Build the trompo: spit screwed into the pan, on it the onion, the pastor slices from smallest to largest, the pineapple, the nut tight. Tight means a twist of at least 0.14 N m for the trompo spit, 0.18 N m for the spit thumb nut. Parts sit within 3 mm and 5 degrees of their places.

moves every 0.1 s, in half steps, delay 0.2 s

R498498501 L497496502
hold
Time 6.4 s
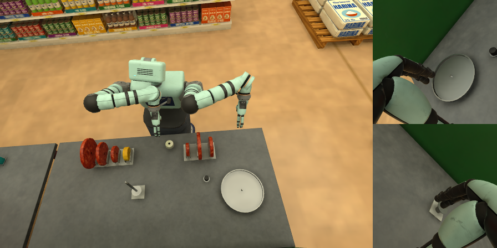C559 R443740390500600500495500400081t513490603i518589604m503589605e372686397 L551726393500600500505500600081t513510603i518411604m503411605e489686391

R498496504 L499496503i501500500
R498496504 Lm501500500
Li502500500m502500500
hold
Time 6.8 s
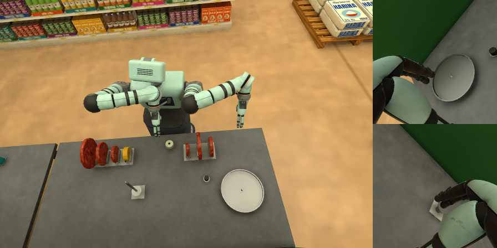C559 R443740390500600500495500400081t513490603i518589604m503589605e372686397 L551726393500600500505500600081t513510603i518411604m503411605e489686391

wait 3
R496498501 L497494502i500502501
R489494491503504505500 L498482504t500498501i500503501m500501500
R479490476507508510500 L502464506501496497500t500493502i500505502m500504501
R460488452513516518500 L509436513504490495500t500498500i500501500m500501500
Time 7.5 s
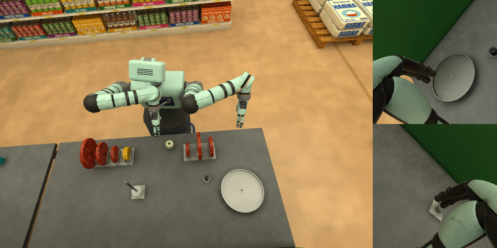C559 R442740389499600501494501400081t513490603i518589604m503589605e372686397 L551726393500600500505500600081t513510603i520412605m505411605e489686391

R440484434520524525500 L516410520507482493500i500499500m500501500
R424482429523530526500 L529402531510472490500t500503499
R413484431523534523500 L538404542515462487500
R405486440521536520500 L550412551520452484500t500501500
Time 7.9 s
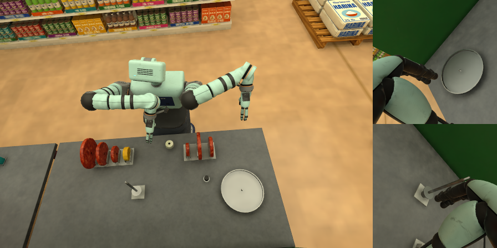C559 R432738378485598515479512403081t513490603i518589604m503589605e369684399 L554710396504600504494496600081t513507604i520416606m505413606e489682394

R398490447520538515500 L559420557523444484500
R392492456517540510500 L564430560527440486500
R387494466515542507500e455508509 L568438563530436487500
R385496478514540503500 L568446563532436490500
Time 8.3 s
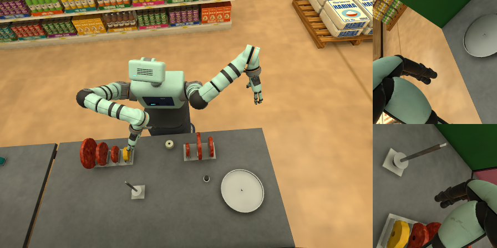C559 R410736365481591537451523416081t513490603i518589604m503589605e364682402 L566692408509597523457483589081t513509604i520414605m505413605e499683394

R382500484512540499500 L563454559530440494500
R381500493505540497500 L547468547521454495500
R380502498502540496500 L530480533515472497500
R378506507501540494500 L511488516509486499500
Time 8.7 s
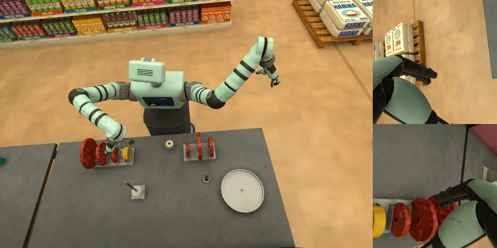C559 R385735361495587550428531438081t513490603i518589604m503589605e352684405 L581681420498589546422470555081t513509604i520414605m505413605e519686396

R379508511500538493500
R378508514497536492500
R382508519493536493500
R389510523491534494500
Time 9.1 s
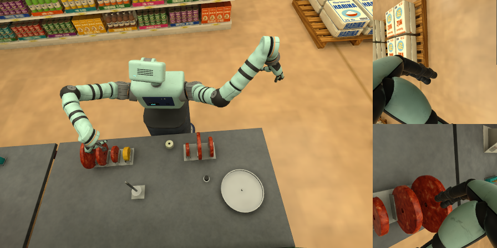C559 R360737362515586548415536462081t513490603i518589604m503589605e336687413 L583679423494586550417467545081t513509604i520414605m505413605e525687399

R398508525492532496500
R426504520493524497500 L501498504
R456502514494514499500
R478500508
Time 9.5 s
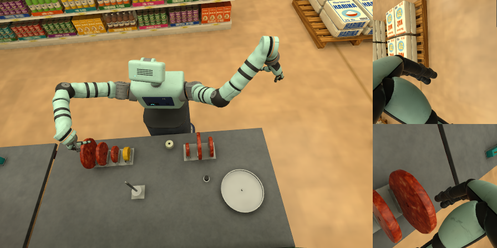C559 R337739366531587538410540482081t513490603i518589604m503589605e323693425 L583679423494586550417468546081t513509604i520414605m505413605e525687399

hold
hold
hold
R499498503
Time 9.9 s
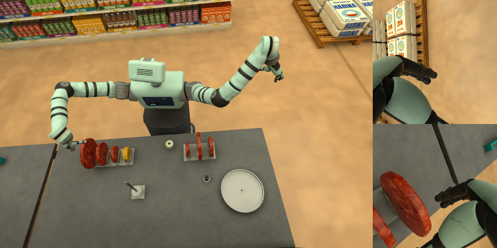C559 R333740367533588535409539485081t513490603i518589604m503589605e320695428 L583679423494586550417468546081t513509604i520414605m505413605e525687399

hold
R499496503 L501496504
L501494504
R501496504
hold
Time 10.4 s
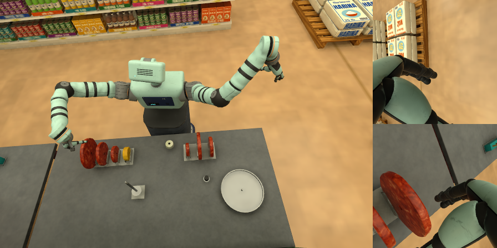C559 R333740367532588535409539485081t513490603i518589604m503589605e320695428 L583679423494586550417468546081t513509604i520414605m505413605e525687399

hold
L497498502499508503500
L492498503503516508500
L490496502505524514500
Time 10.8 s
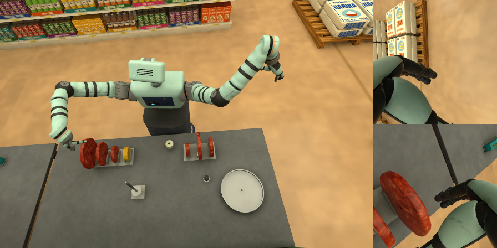C559 R333740367532588535409539485081t513490603i518589604m503589605e320695428 L583679423494586550418467546081t513509604i520414605m505413605e525687399

L488496501507532517500
L490498502507528514500
L494498502504518509500
L498498501502510506500
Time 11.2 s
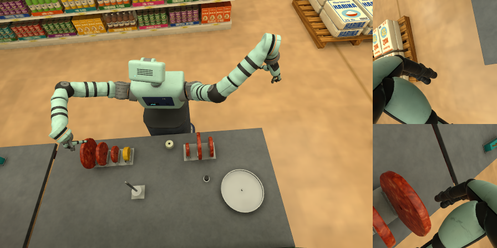C559 R333740367532588535409539485081t513490603i518589604m503589605e320695428 L581679423496584555432457560081t513509604i520414605m505413605e521682401

hold
R499496503
hold
L497498502
L488498496503502498500
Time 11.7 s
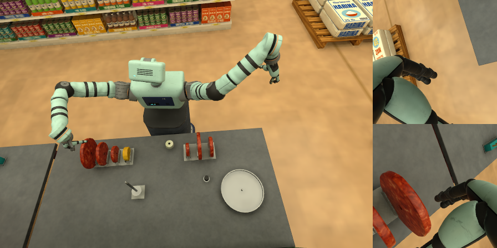C559 R333740367532588535409539485081t513490603i518589604m503589605e320695428 L580679423496582557438454563081t513509604i520414605m505413605e519680403

L473498489509508496500
L450498476514514493500
L428498467520518491500
L418498462524520488500
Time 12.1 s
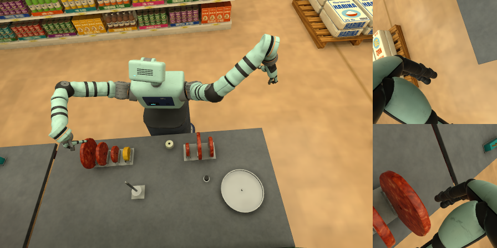C559 R333740367532588535409539485081t513490603i518589604m503589605e320695428 L578679422499581559439453563081t513509604i520414605m505413605e516681400

L421498463523518487500
L443500474516512489500
L468500486508508494500
L488498496
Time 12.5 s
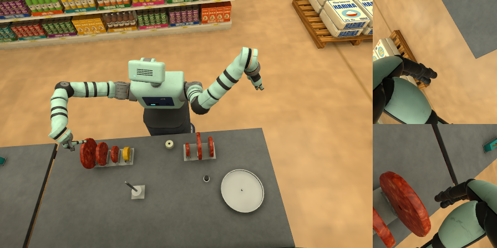C559 R333740367532588535409539485081t513490603i518589604m503589605e320695428 L561679414516569571443448564081t513509604i520414605m505413605e499689389

L498498501501500502500
hold
L501498502500500500500
L502498503499500498500
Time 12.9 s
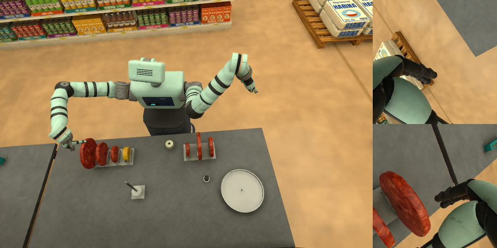C559 R333740367532588535409539485081t513490603i518589604m503589605e320695428 L557679412520566573444447564081t513509604i520414605m505413605e494692387

L501498509495498493500
L501498516493498486500
L504498527487498470500
L507498534483496458500
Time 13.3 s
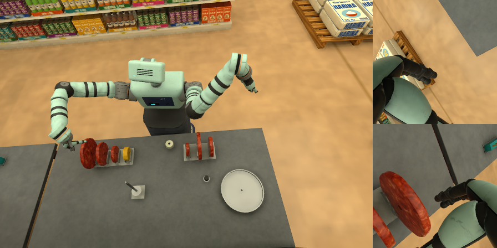C559 R333740367532588535409539485081t513490603i518589604m503589605e320695428 L557679412521566572442449564081t513509604i520414605m505413605e494692386

L507500539486498451500e514556471
Re500504493 L506500537490500451500e518558473
L505500528495502462500
L503500518501502477500
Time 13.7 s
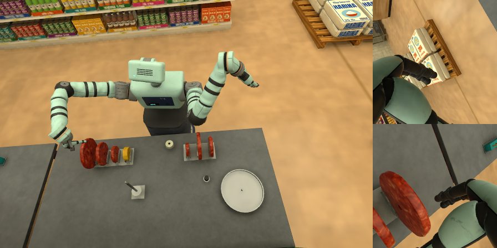C559 R333740367532588535409539485081t513490603i518589604m503589605e320694428 L558679419540565565430475567081t513509604i520414605m505413605e497701381

L502498510500500490500
hold
hold
hold
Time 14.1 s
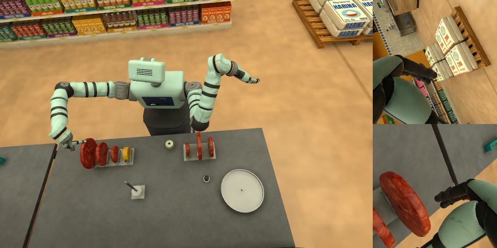C559 R333740367532588535409539485081t513490603i518589604m503589605e320695428 L559679423553556563428491569081t513509604i520414605m505413605e500708378

hold
hold
hold
L504500502
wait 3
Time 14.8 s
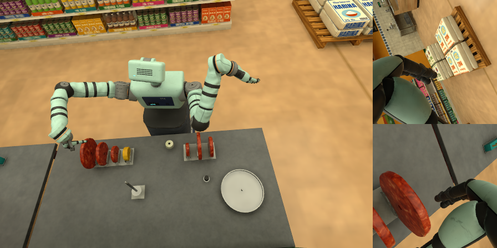C559 R333740367532588535409539485081t513490603i518589604m503589605e320695428 L559679423553556563428491568081t513509604i520414605m505413605e500708378

hold
L500498507501496502500
L499502516501490504500
L497504524500484507500
L496506532501478509500
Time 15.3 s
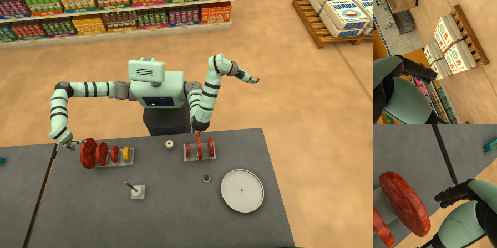C559 R333740367532588535409539485081t513490603i518589604m503589605e320695428 L559679424551557565426490567081t513509604i520414605m505413605e500708379

L491506540504470512500
L485506549503464515500
L477506555503456515500
L469506558504450517500
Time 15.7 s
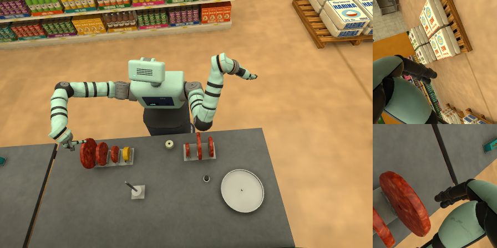C559 R333740367532588535409539485081t513490603i518589604m503589605e320695428 L557681431533559574416483551081t513509604i520414605m505413605e504708379

L461502559506444520500
L450496561508436519500
L441490558511428519500
L429484549512422521500e546504514
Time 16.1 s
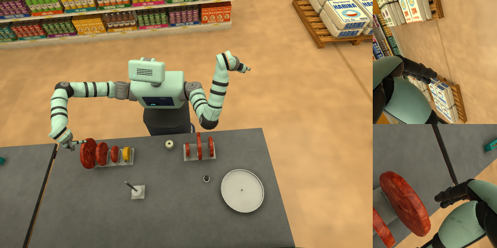C559 R333740367532588535409539485081t513490603i518589604m503589605e320695428 L547682444494558581406470514081t513509604i520414605m505413605e511708380

L421474537515416521500e546502517
L415464525519410521500e550506519
L410454507524406520500e557504526
L412442485528402522500e558502531
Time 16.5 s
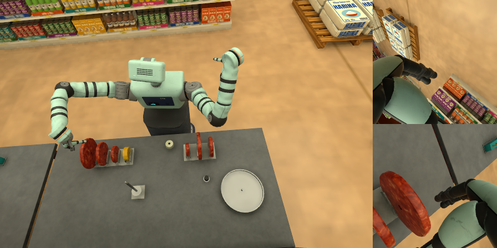C559 R333740367532588535409539485081t513490603i518589604m503589605e320695428 L529678453440545565421459455081t513509604i520414605m505413605e522708384

L415432462533398526500e557504533
L416420434536394531500e558504538
L407402397530392540500e554498543
L379392360506400547500e539488539
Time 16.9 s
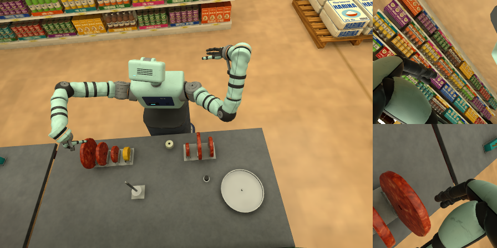C559 R333740367532588535409539485081t513490603i518589604m503589605e320695428 L508664445403523511482466408081t513509604i520414605m505413605e534707391

L355414354468430539500e514486520
L340450375443460523500e495486503
L334482394432478511500e486484497
L336504404426490505500e481484494
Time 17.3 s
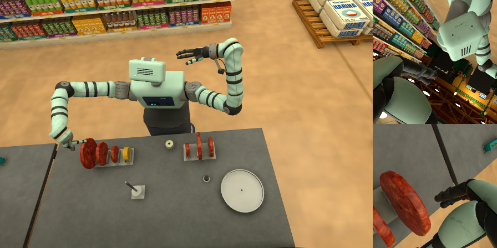C559 R333740367532588535409539485081t513490603i518589604m503589605e320695428 L479644414412492454546465418081t513509604i520414605m505413605e541704398

L343520414427504504500e475486488
L350526424435516508500e471486486
L361524426449520521500e463486482
L376514416463516535500e458490478
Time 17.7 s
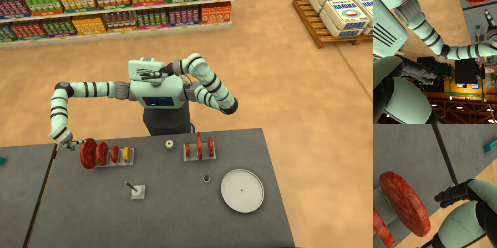C559 R333740367532588535409539485081t513490603i518589604m503589605e320695428 L443644393414465463550431448081t513509604i520414605m505413605e536700396

L400502401481504542500e452490477
L431490397504490544500e455492480
L460478404527484542500e458496481
L481468416547486540500e464500483
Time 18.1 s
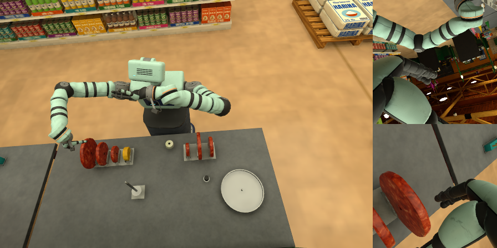C559 R333740367532588535409539485081t513490603i518589604m503589605e320695428 L418645374424438479564436458081t513509604i520414605m505413605e526696392

L495464426562494540500e465500485
L501466434572500538500e469502487
L502472440578504536500e468504486
L500482444579508533500
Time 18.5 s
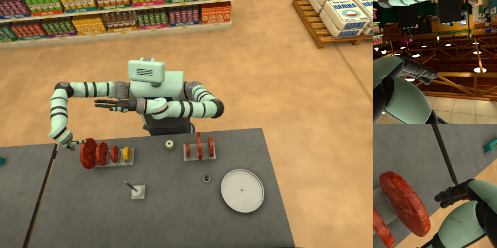C559 R333740367532588535409539485081t513490603i518589604m503589605e320695428 L415639354446433449581476446081t513509604i520414605m505413605e518695389

L497496446578510529500
L493506451578512524500e469508487
L488518457577512520500e469510487
L478530464575512514500e466506489
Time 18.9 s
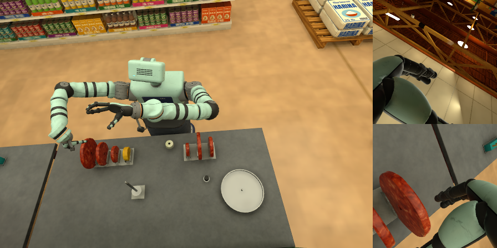C559 R333740367532588535409539485081t513490603i518589604m503589605e320695428 L414637340454462420577529443081t513509604i520414605m505413605e512695387

L470542470574508505500e461500493
L458558478570502493500e456496496
L455568487564498483500e449494496
L459568497551492475500e448494499
